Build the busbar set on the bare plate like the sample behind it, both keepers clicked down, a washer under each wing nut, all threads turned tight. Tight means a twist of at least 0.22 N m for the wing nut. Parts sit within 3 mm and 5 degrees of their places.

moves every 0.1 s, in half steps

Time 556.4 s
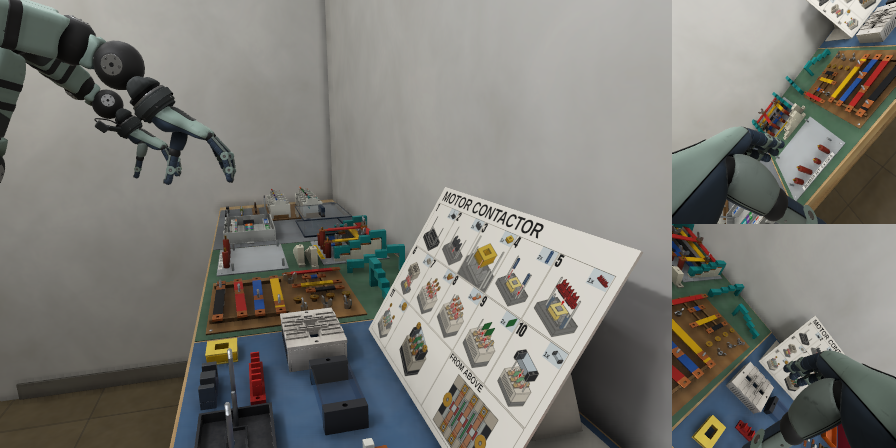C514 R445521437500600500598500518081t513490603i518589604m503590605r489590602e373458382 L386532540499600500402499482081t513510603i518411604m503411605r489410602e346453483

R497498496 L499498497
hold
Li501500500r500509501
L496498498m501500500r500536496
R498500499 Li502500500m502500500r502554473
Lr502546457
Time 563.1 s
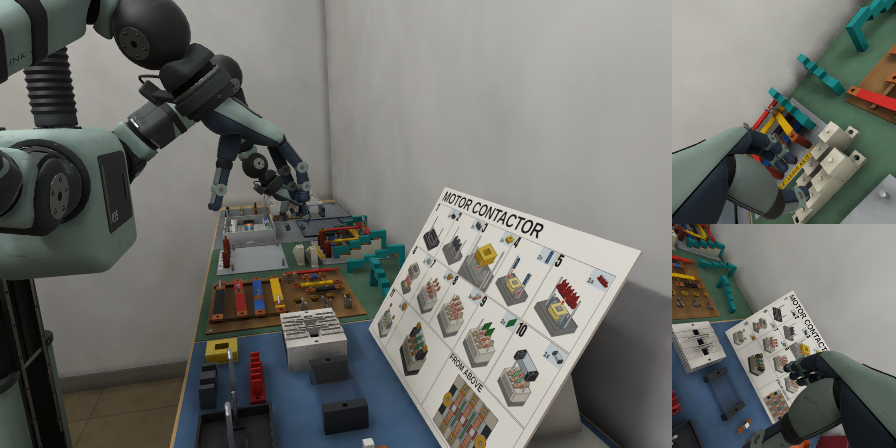C514 R479521381500600500589500546081t513490603i518589604m503590605r489590602e422494321 L470575558500600500402500479027t513480604i520441605m505441605r492466556e439475515

L503522499
L507542499500502500500
L504554500
L500558500
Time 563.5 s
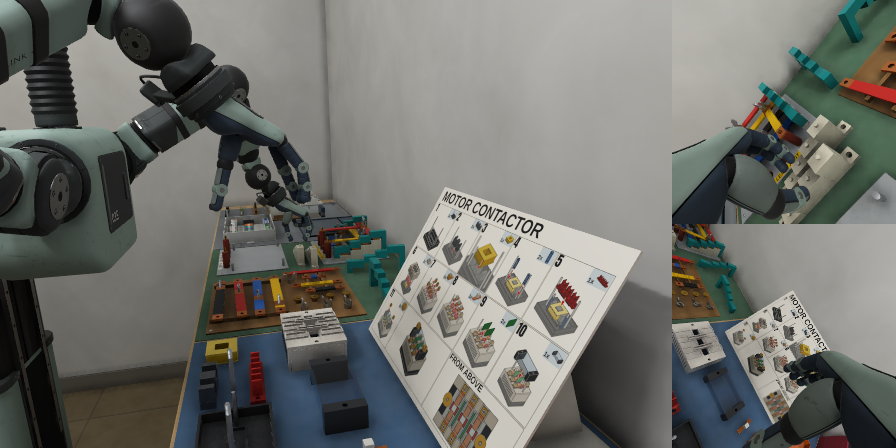C514 R479522381500600500589500546081t513490603i518589604m503590605r489590602e422494321 L472584557499600500402499480027t513480604i520441605m505441605r492466556e441481518

L497548501
L497534501
L498518499
hold
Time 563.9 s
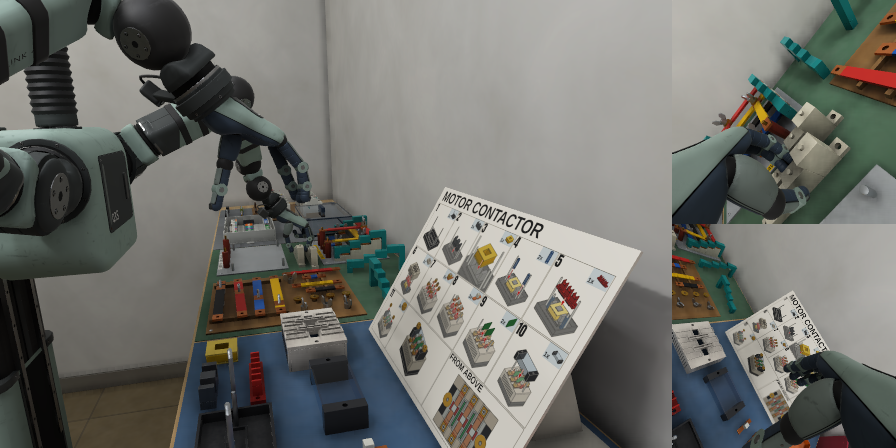C514 R479521381500600500589500546081t513490603i518589604m503590605r489590602e422494321 L472591557500600500402500480027t513480604i520441605m505441605r492466556e443486521

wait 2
L497498501t500497500i500503500m500503500
Lt500496500i500505500m500504500
Lm500505500
Lt500497500i500505500m500505500
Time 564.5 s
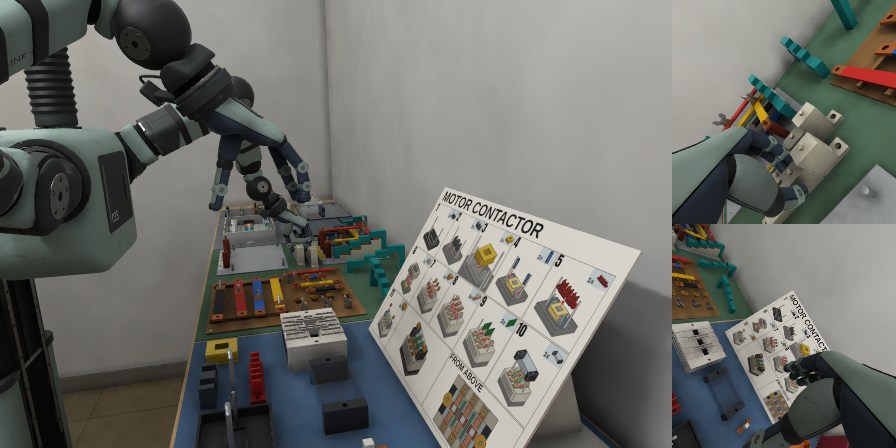C514 R479521381500600500589500546081t513490603i518589604m503590605r489590602e422494321 L472590557500600500402500480020t513477604i520445605m505445605r492466556e443486521

Lt500497500i500505500m500505500
Li500505500m500505500
Lt500502500m500499500
Lt500494499i500503499m500503499r500500499
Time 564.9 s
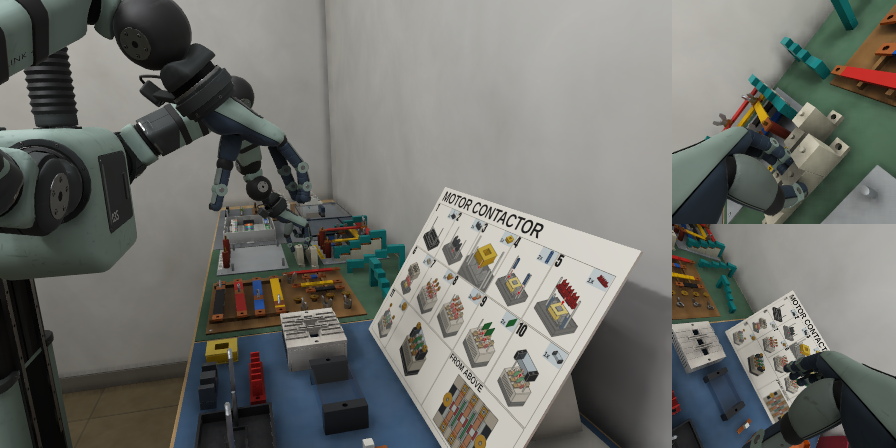C514 R479521381500600500589500546081t513490603i518589604m503590605r489590602e422494321 L472590557500600500402500480016t513477604i520448606m505448606r492466556e443486521

Lt501486496i499505498m500506497r500500497
Lt502479493i499508497m500509496
L498486499t502481493
L498462499i499510497m499510496r500500498
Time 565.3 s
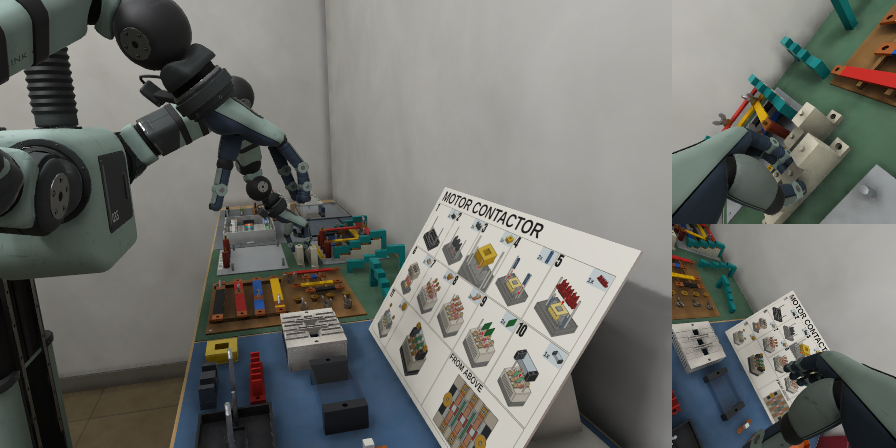C514 R479521381500600500589500546081t513490603i518589604m503590605r489590602e422494321 L472590557499600500402499480013t513474604i520449605m506449605r492466553e443486520

L489446508500488500500i498510496r500500498
L475446519500466500500r500500498
L461458535500446500500t502482494r500500498e497470461
L451478548500432500500
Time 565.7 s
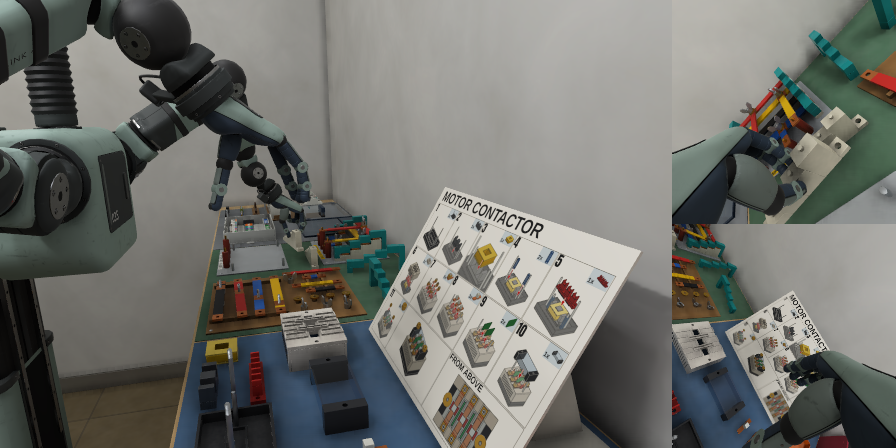C514 R479521381500600500589500546081t513490603i518589604m503590605r489590602e422494321 L467580561499600500409499458013t513474604i519449605m505449605r492466551e441478514

L445494556500426500500r500500498
L441500558500422500500
L439500558500422500500
L440500556500424500500r500499498
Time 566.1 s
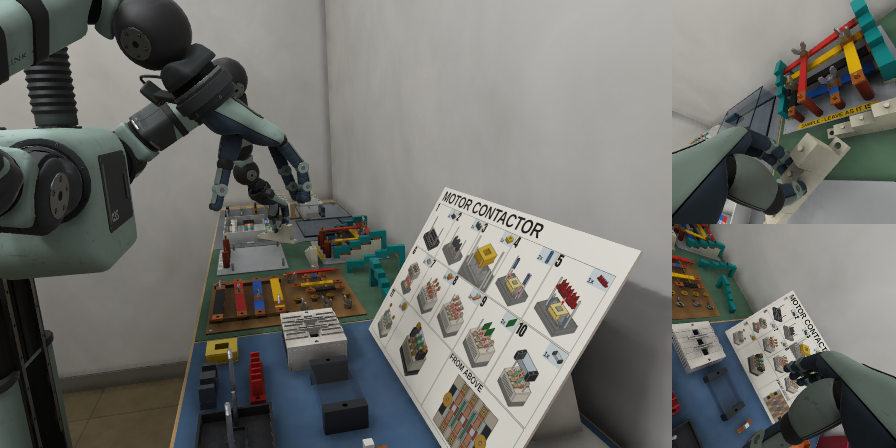C514 R479521381500600500589500546081t513490603i518589604m503590605r489590602e422494321 L455579573499600500445500417013t513475604i519449605m505449605r492466549e442478510

L440500556502422501500
L443500555502424501500e515524496
L450500549500432500500e513524506
L455504543500440500500r499499499e508520517
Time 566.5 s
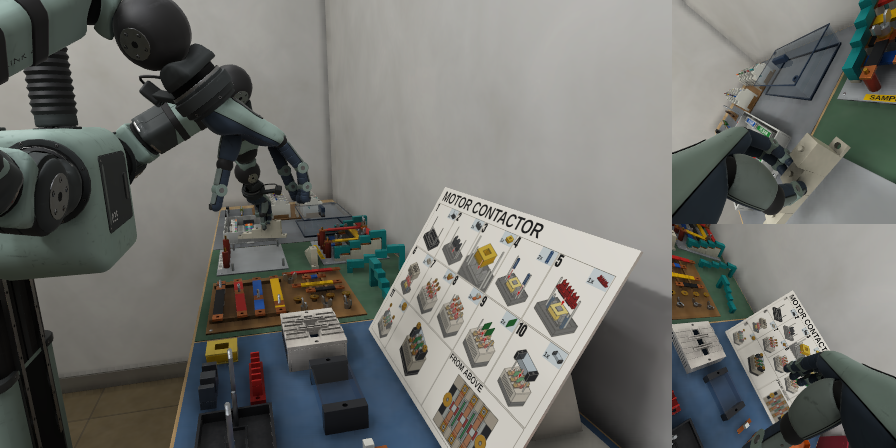C514 R479522381500600500589500546081t513490603i518589604m503590605r489590602e422494321 L443579584499600500496500400013t513475604i519449605m505449605r492465547e445482510

L464508534501454498500
L474514523500470500500
L483512512502484501500
L491506505
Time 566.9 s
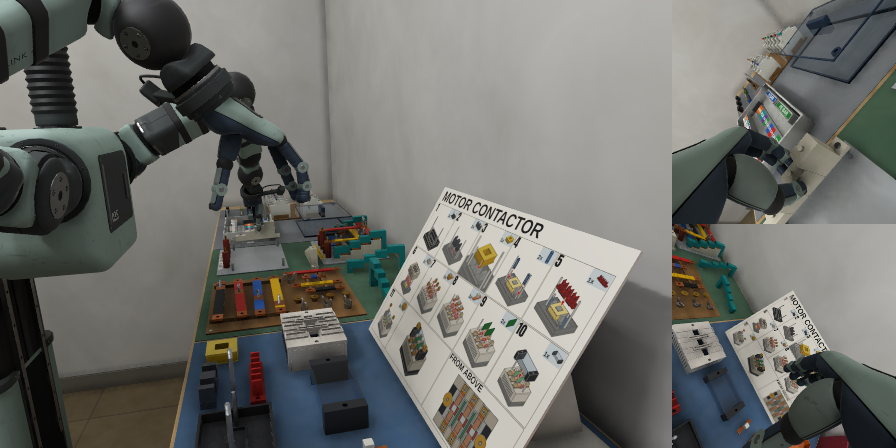C514 R479521381500600500589500546081t513490603i518589604m503590605r489590602e422494321 L438582590499600501521501402013t513475604i519449605m505449605r491464547e446485514

hold
hold
hold
L497500501498502499500
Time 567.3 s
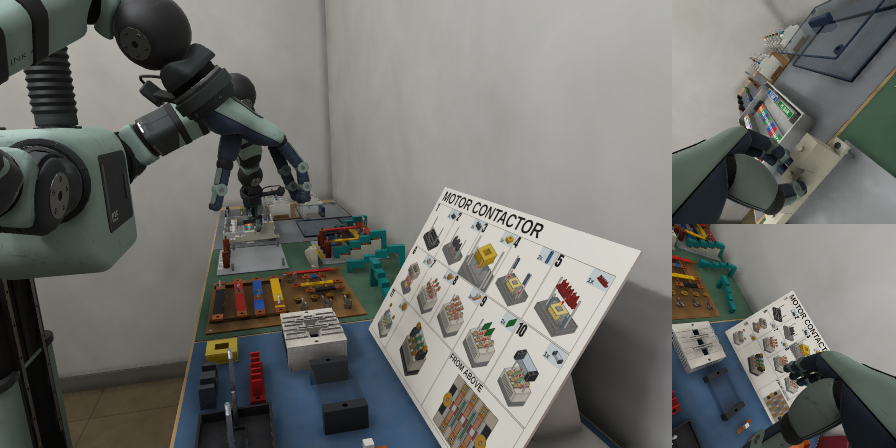C514 R479521381500600500589500546081t513490603i518589604m503590605r489590602e422494321 L438582590499600501521501402013t513475604i519449605m505449605r491464547e446485514

L499504502494506499500
L499506502494506499500
L497508501496504500500
L498510499
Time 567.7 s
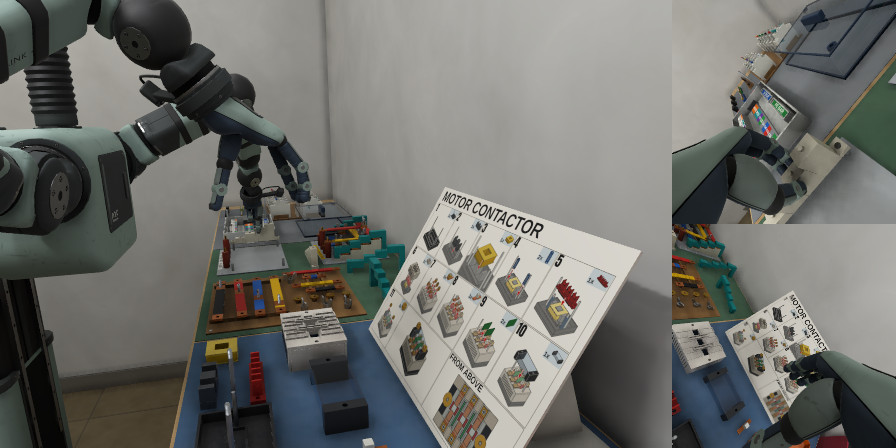C514 R479521381500600500589500546081t513490603i518589604m503590605r489590602e422494321 L438584590499600497518497402013t513475604i519449605m505449605r491464547e445486516

L498510499
L498508499
L498508499
L498508499
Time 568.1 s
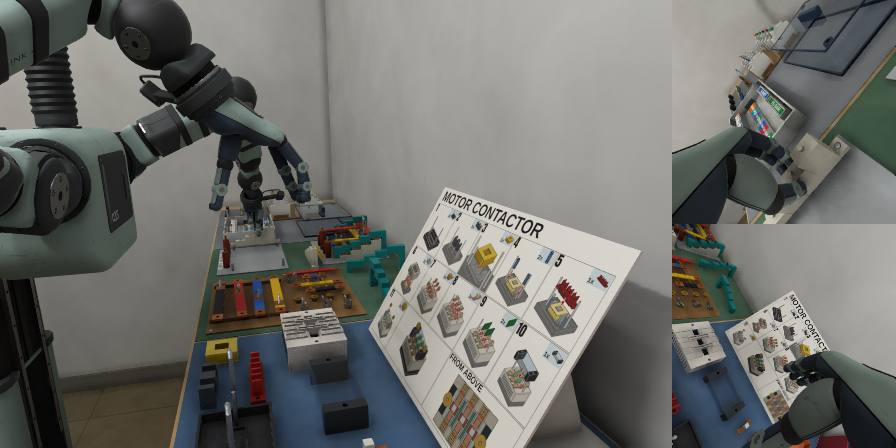C514 R479521381500600500589500546081t513490603i518589604m503590605r489590602e422494321 L438586590499600497518497402013t513475604i519449605m505449605r491464547e445487517

L497510501
L497510501
L498510499
L498508499
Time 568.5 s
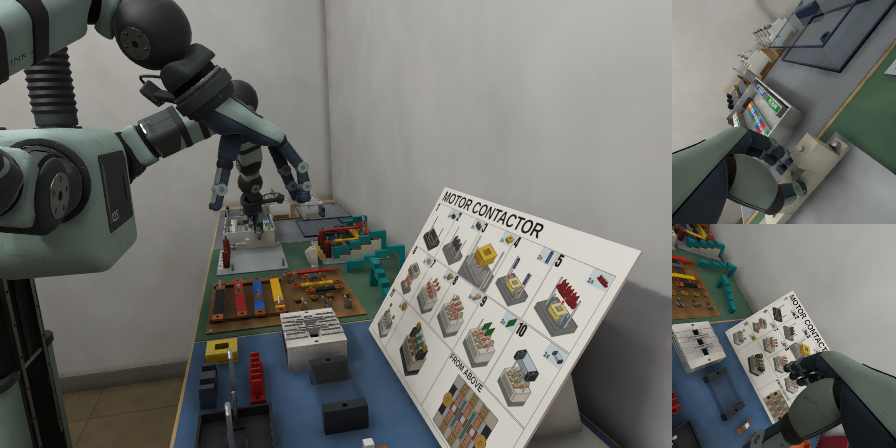C514 R479521381500600500589500546081t513490603i518589604m503590605r489590602e422494321 L438588590499600497518497402013t513475604i519449605m505449605r491464547e446489518

L498508499
L498506499t501481493i499509497
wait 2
L497502501t500490497i499505498m500505498
Lt500501500i499500500m500501500
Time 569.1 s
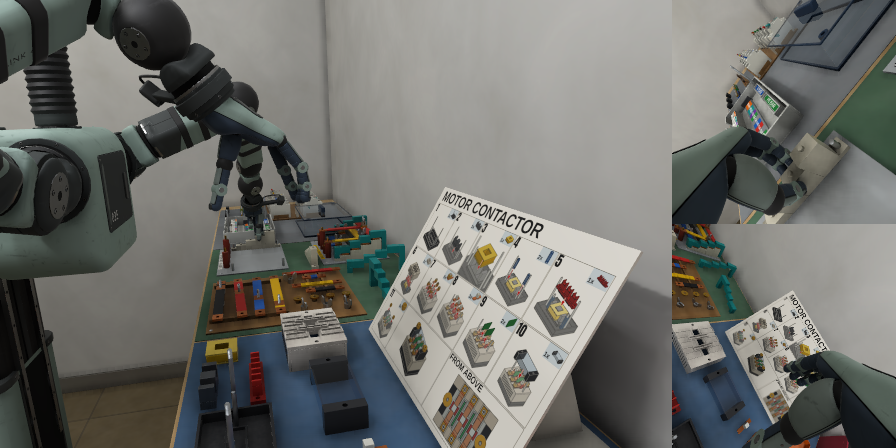C514 R479521381500600500589500546081t513490603i518589604m503590605r489590602e422494321 L438589590499600497518498402014t513475604i519449605m505449605r491464547e446490518

Li500499500m500499500
hold
Lt501500500i500499500m500499500
L498500499t500501500i500499500m500499500
Lt500504500i500494500m500494500
Lt500505500m500492500r500501504
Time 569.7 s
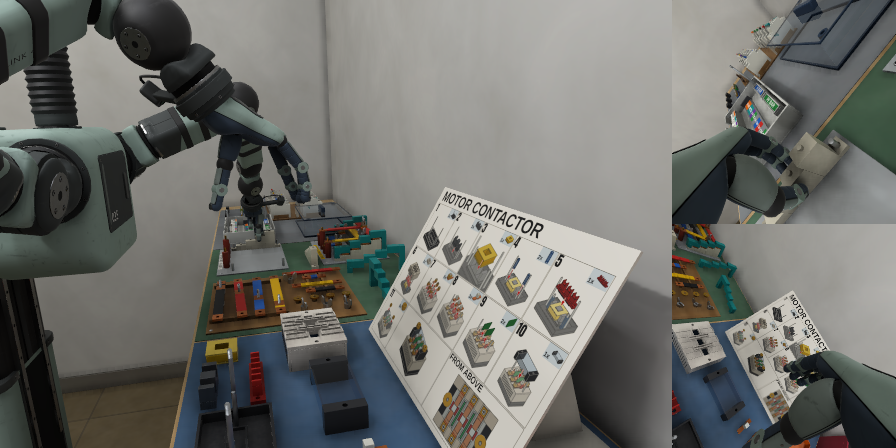C514 R479521381500600500589500546081t513490603i518589604m503590605r489590602e422494321 L438590590499600497518497402021t513479604i520445605m505445605r491464547e446490518

Lt500503500m500494500r500501505
Lm500498500r500500506
L497486501500498500500t500499500r501501505
L498466499500494500500r501501504
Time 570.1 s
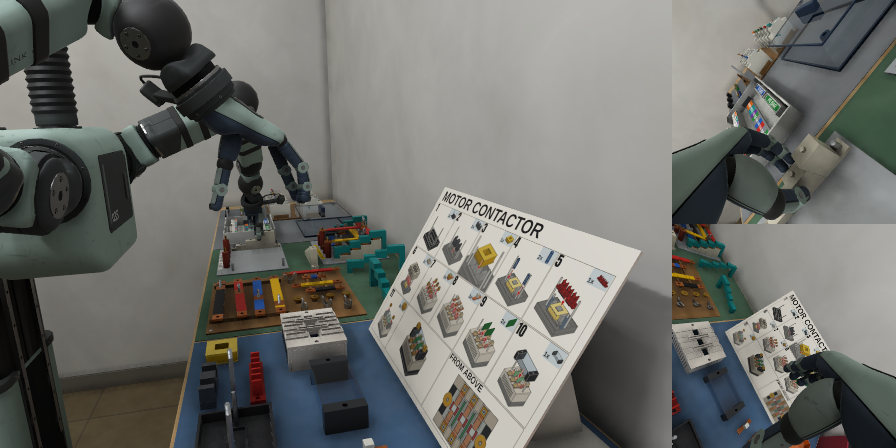C514 R479521381500600500589500546081t513490603i518589604m503590605r489590602e422494321 L438588590499600497519497402027t513481604i520442605m505441605r491465553e446489518

L508444493500478500500
L524426478502454501500
L543428461502436501500
L561448442502428501500
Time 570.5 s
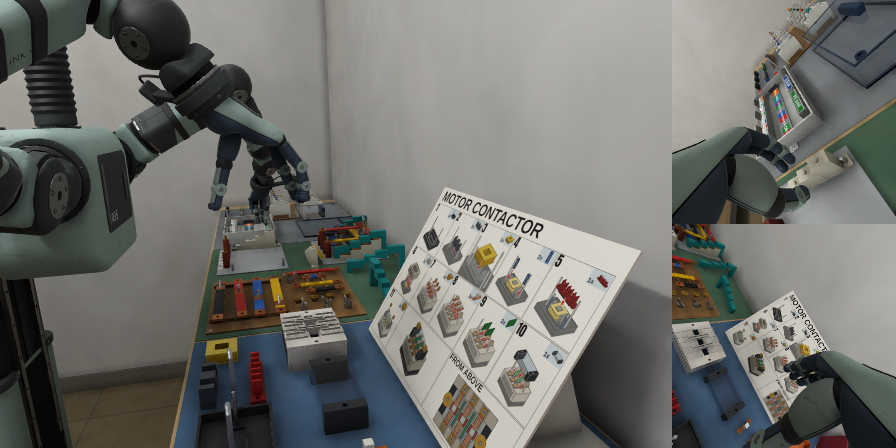C514 R479521381500600500589500546081t513490603i518589604m503590605r489590602e422494321 L444574584500600498552499415026t513480604i520442605m505441605r492466555e445481510

L573470435501426503500
L576488432499426502500
L577498430499424502500
L573504431502426501500
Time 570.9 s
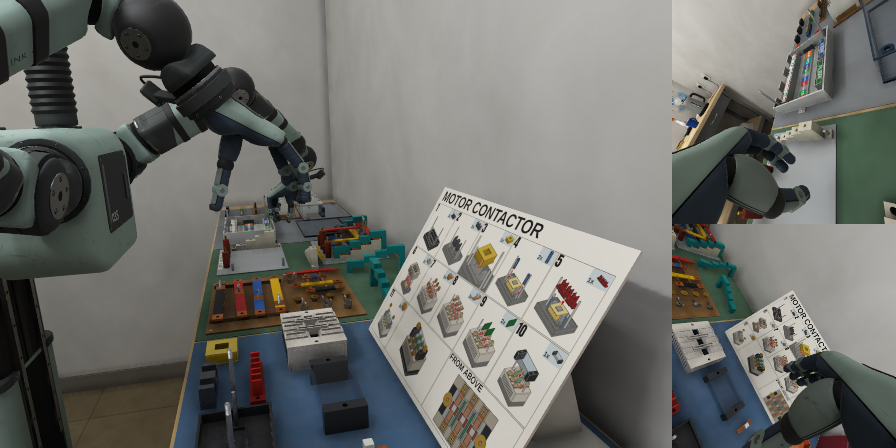C514 R479522381500600500589500546081t513490603i518589604m503590605r489590602e422494321 L462572570500600499589500454026t513480604i520442605m505441605r492466555e446483507

L572508432502428501500
L571510434500430500500
L563516441500434500500
L551526453502442501500
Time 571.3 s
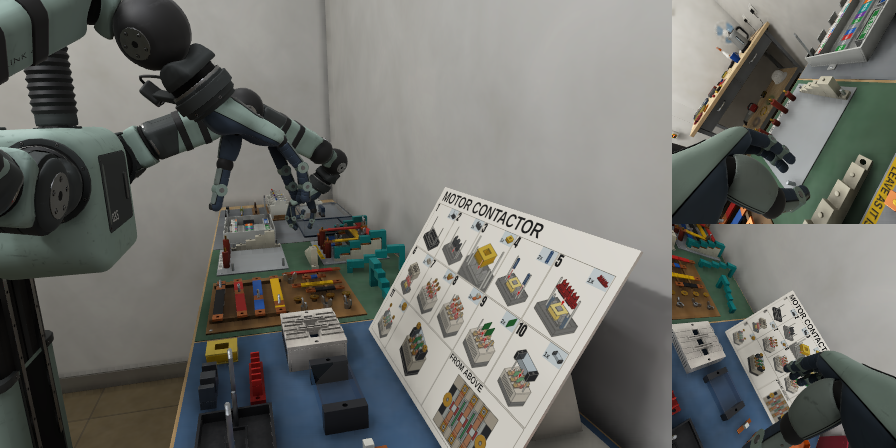C514 R479522381500600500589500546081t513490603i518589604m503590605r489590602e422494321 L477575556499600501600501502026t513480604i520442605m505441605r492466555e449494514

L532530469500458500500
L518532482500474500500
L506524492500486500500
hold
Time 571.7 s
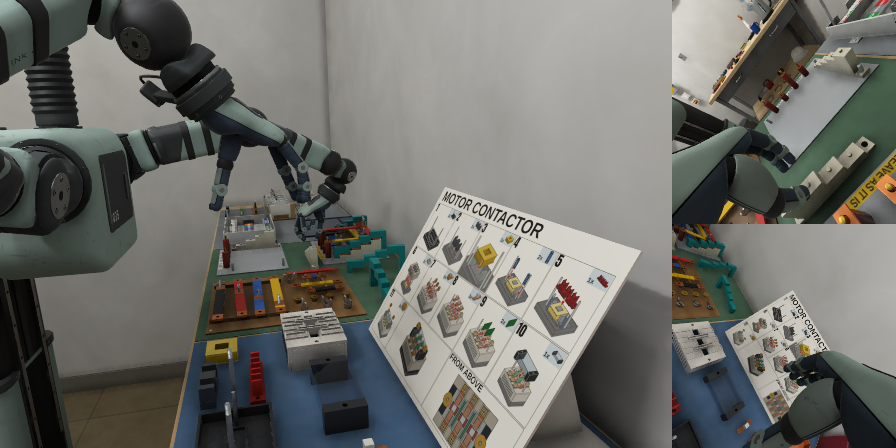C514 R479521381500600500589500546081t513490603i518589604m503590605r489590602e422494321 L481581553498600501598501521026t513480604i520442605m505441605r492466555e451504518

hold
hold
L500514500499500497500
L502528501497500496500
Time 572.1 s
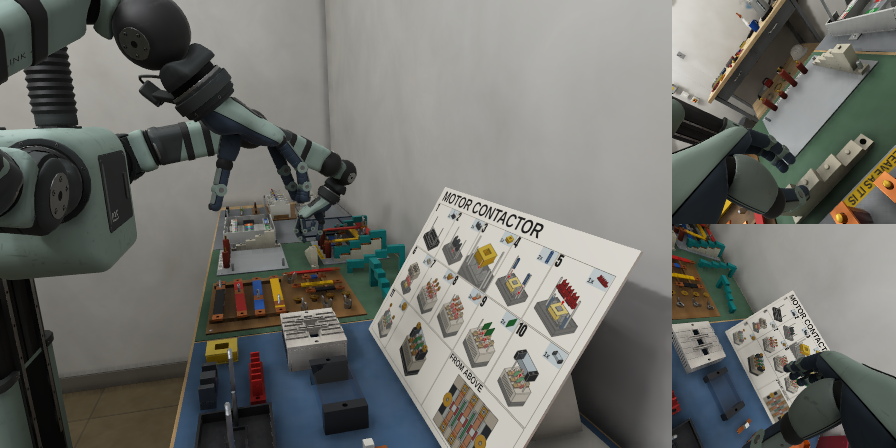C514 R479521381500600500589500546081t513490603i518589604m503590605r489590602e422494321 L481583552500600500598500521026t513480604i520442605m505441605r492466555e451505518

L499536502
L497534501
L497530501
L497520501
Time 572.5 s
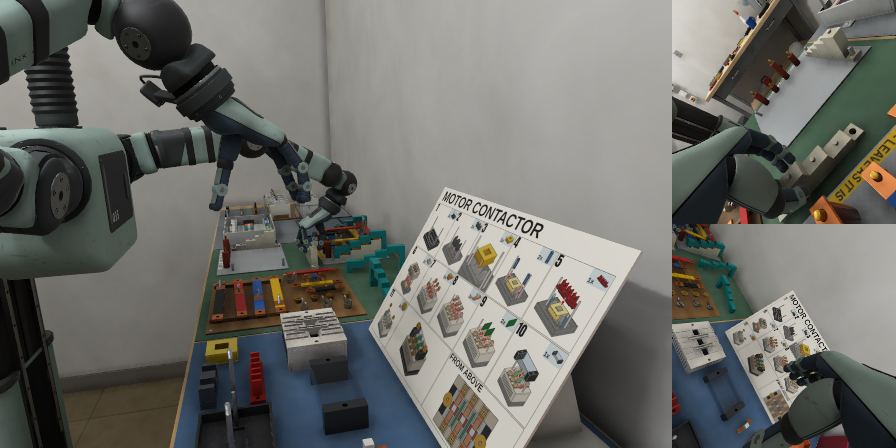C514 R479521381500600500589500546081t513490603i518589604m503590605r489590602e422494321 L482590553500600500598500521026t513480604i520442605m505441605r492466555e451510520

L498510499
L496502498
hold
hold
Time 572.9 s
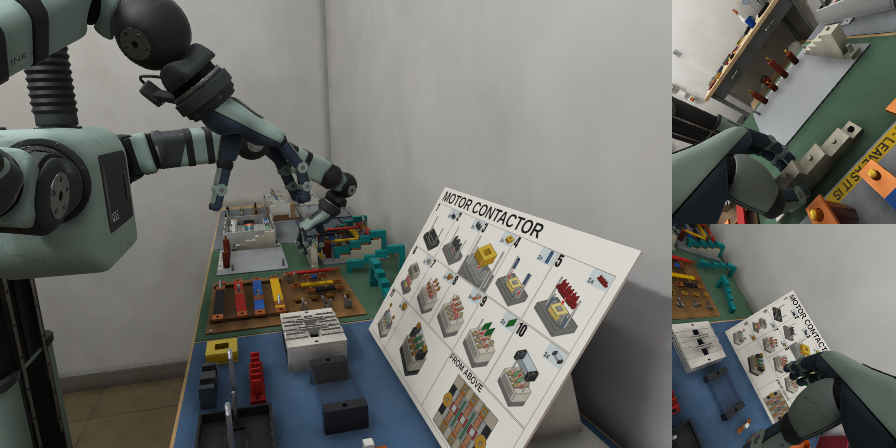C514 R479521381500600500589500546081t513490603i518589604m503590605r489590602e422494321 L481591552500600500598500521026t513480604i520442605m505441605r492466555e451511520

Li500501500m500502500
Lt500496500i500505500m500505500
Lm500505500
Li500505500m500505500
Lt499496500i500505500m500505500
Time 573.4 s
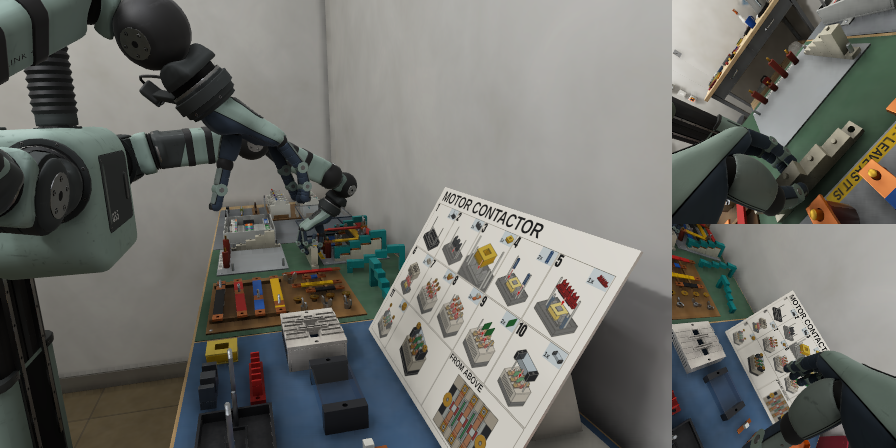C514 R479521381500600500589500546081t513490603i518589604m503590605r489590602e422494321 L481591552500600500598500521018t513477604i520446605m505446605r492466555e451511520

Li500505500m500505500
Lt500501500i500501500m500501500
Lt501493498i500503499m500503498
Lt502485495i499506497m500506496r500500498
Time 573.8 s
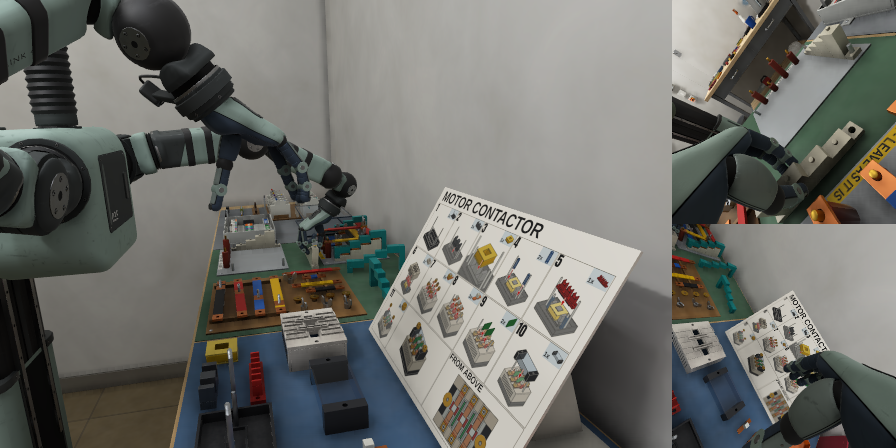C514 R479521381500600500589500546081t513490603i518589604m503590605r489590602e422494321 L481590552500600500598500521016t513477604i520448606m505448606r492466555e451511520

Lt502480493i499509497m499509496
L497496501r500500497
L497474501i498509497m499509496
L496454500500504500500r500500498
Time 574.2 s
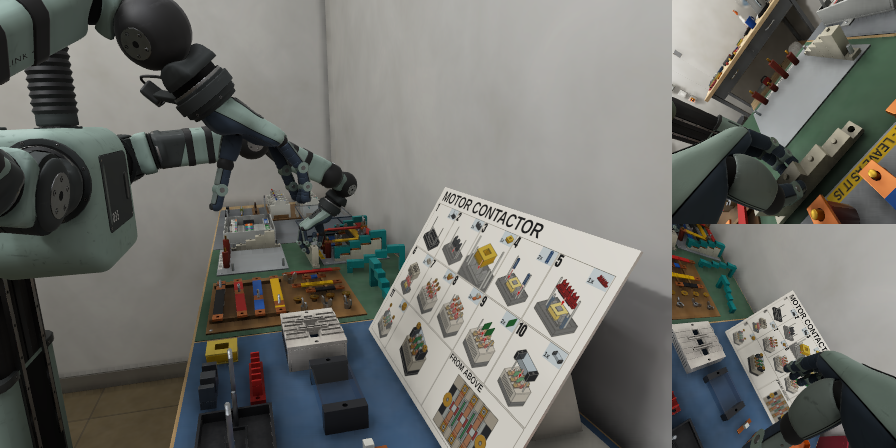C514 R479522381500600500589500546081t513490603i518589604m503590605r489590602e422494321 L482589553500600500598500521013t513474604i520448605m505449605r492466552e451510520

L496448498500526500500i498510496r500500498
L496454498500550500500r500500498
L497460496500566500500
L495466497500572500500r500500498
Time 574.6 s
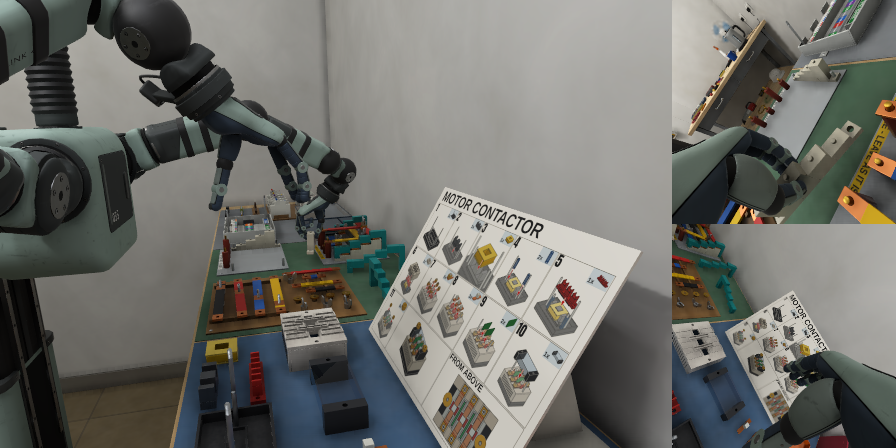C514 R479521381500600500589500546081t513490603i518589604m503590605r489590602e422494321 L481579552500600499599500489013t513474604i520449605m505449605r492466550e452499511

L491470496500576500500
L488472497498576499500e491450421
L485474495498576499500r500499498e488458417
L483474494500574500500e484462422
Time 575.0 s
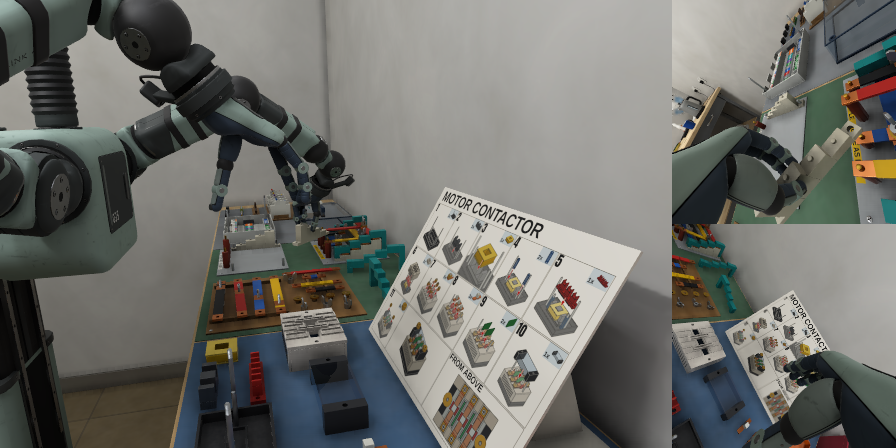C514 R479522381500600500589500546081t513490603i518589604m503590605r489590602e422494321 L479574552500600498578499437013t513474604i520449605m505449605r492466548e450487495

L481476493501574498500e478460434
L478480494499576497500e470452457
L476484495499576497500t501482494r499499500e464444483
L474488494500576500500e458440509
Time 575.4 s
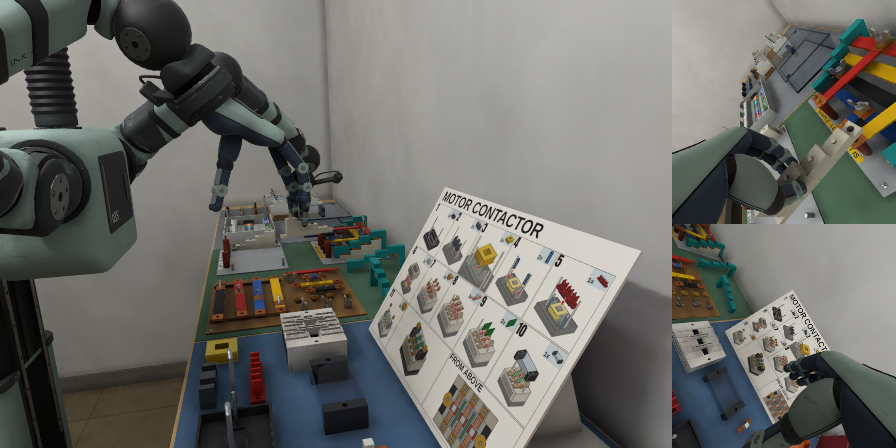C514 R479522381500600500589500546081t513490603i518589604m503590605r489590602e422494321 L475569550500600498533499405013t513474604i520449605m505449605r492465547e443477485

L472490493500576500500e455438530
L472492493501576498500e455448530
L473492492501576498500
L473494492501576498500
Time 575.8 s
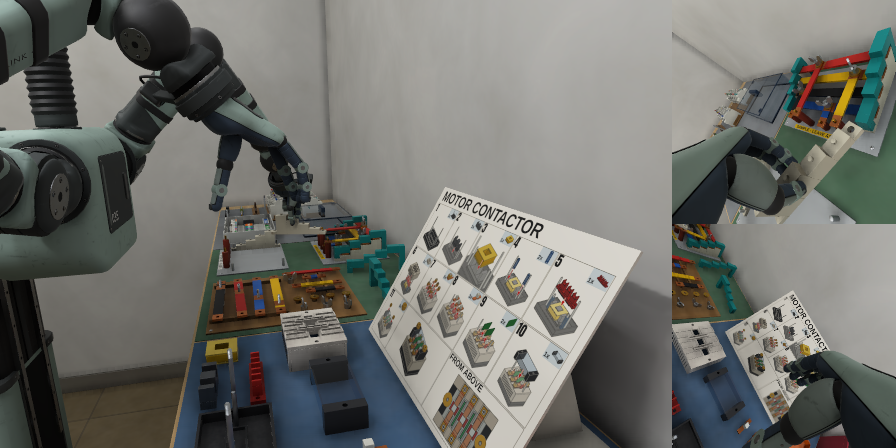C514 R479522381500600500589500546081t513490603i518589604m503590605r489590602e422494321 L469568548499600499476499403013t513474604i520449605m505449605r491464547e434465490

L472494493499576497500
L472498493500578500500e464470558
L471498495501578498500e459476572
L469498494501576498500
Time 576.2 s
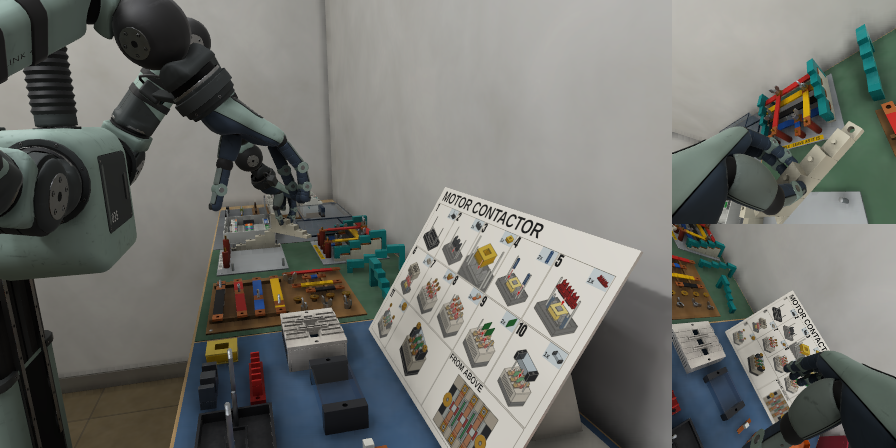C514 R479521381500600500589500546081t513490603i518589604m503590605r489590602e422494321 L464567546499600499428498430013t513474604i520449605m505449605r491464547e426459501

L469500494500576500500
L469502494500578500500
L469506494501578498500
L470508493503578499500
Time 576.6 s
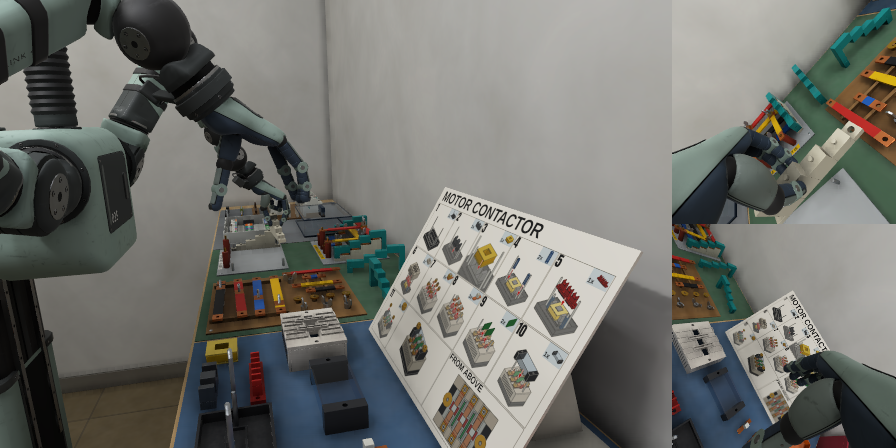C514 R479521381500600500589500546081t513490603i518589604m503590605r489590602e422494321 L458568544499600499402499479013t513474604i520449605m505449605r491464547e412458522

L472510493503578499500
L473512492502578501500
L475514492500578500500
L477518493500578500500
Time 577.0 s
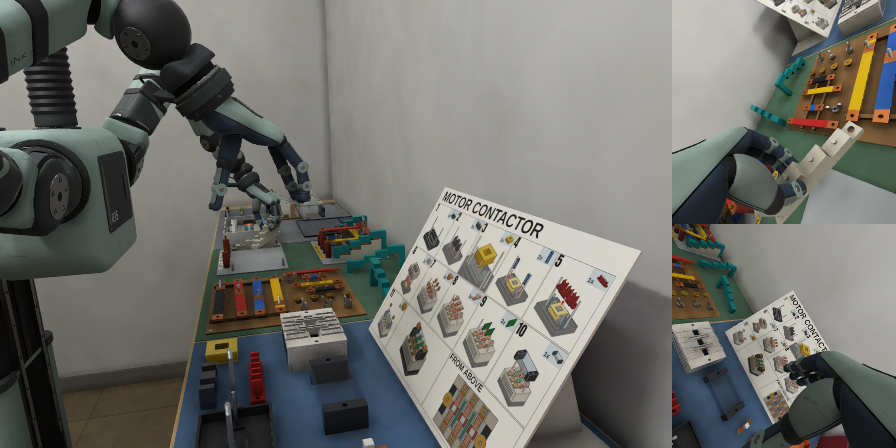C514 R479521381500600500589500546081t513490603i518589604m503590605r489590602e422494321 L453571542499600500406499535013t513474604i520449605m505449605r491464547e408463534

L478522494501576498500
L483522494501576498500
L485524495500574500500
L488524497502572501500e534536516
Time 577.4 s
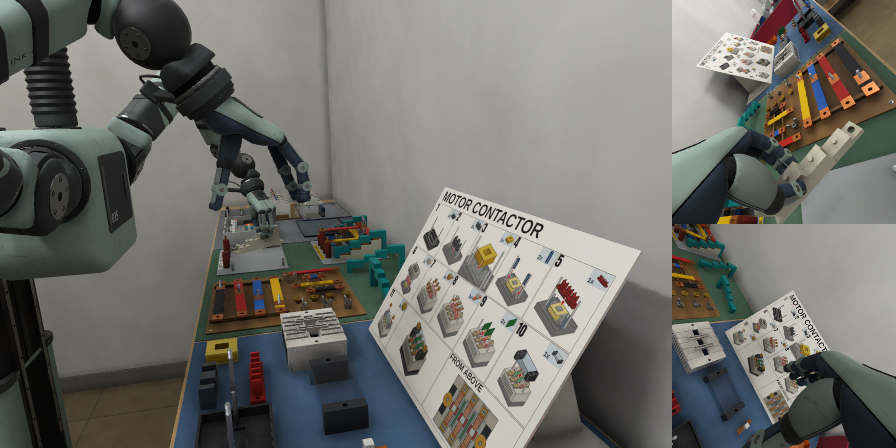C514 R479521381500600500589500546081t513490603i518589604m503590605r489590602e422494321 L449576541500600500440500580013t513474604i520449605m505449605r491464547e413470540

L493522497500564500500e531532510
L495518497500552500500e531528504
L495518497500536500500
L496516498500522500500
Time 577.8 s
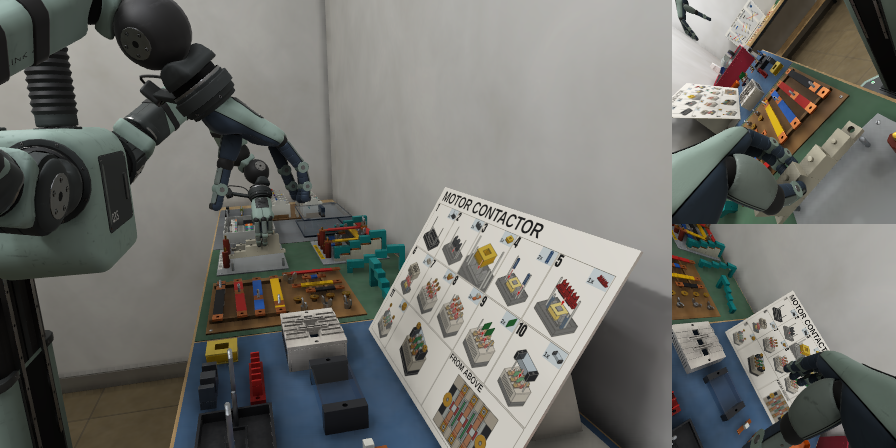C514 R479521381500600500589500546081t513490603i518589604m503590605r489590602e422494321 L449581541500600500475500597013t513474604i520449605m505449605r491464547e419476541

L498510499500510500500
hold
hold
hold
L497500496503500499500
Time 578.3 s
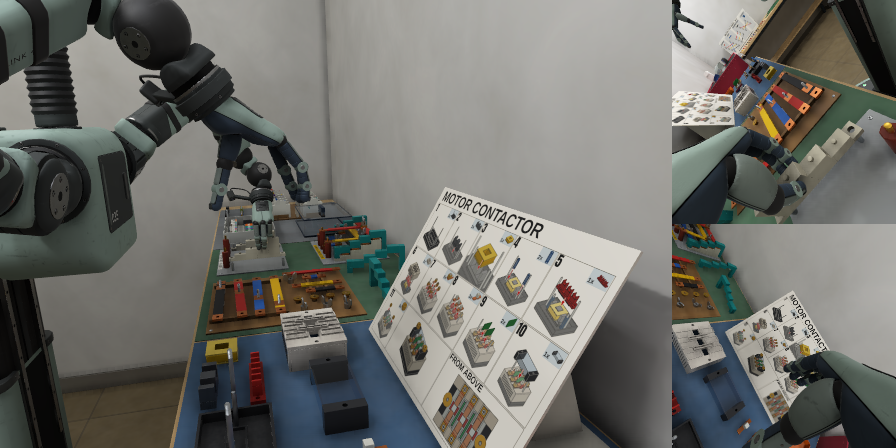C514 R479521381500600500589500546081t513490603i518589604m503590605r489590602e422494321 L449582541499600499479500598013t513474604i520449605m505449605r491464547e421478541

L501504494509502500500
L501506494510502502500
L500508496506502501500
L499508497
